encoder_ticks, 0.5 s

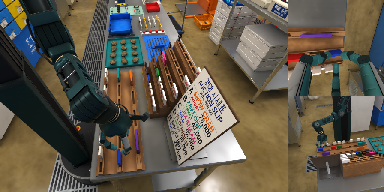R joints 86 25 65 27 -99 57, 143 -445 906, -9 -22 -97, -79 -58 21, 29, tips 0 -23 152, 19 11 152, -19 11 152. Torso joints 843. Base. Camera 115 -682 1411, 31 58 -75, 87 -49 -3
3028,2328,2788,2354,916,2691,29,0,-23,152,19,11,152,-19,11,152,843,0,0,2048

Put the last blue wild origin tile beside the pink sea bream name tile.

3046,2350,2710,2344,967,2645,28,0,-23,152,19,11,152,-20,11,152,843,0,0,2048
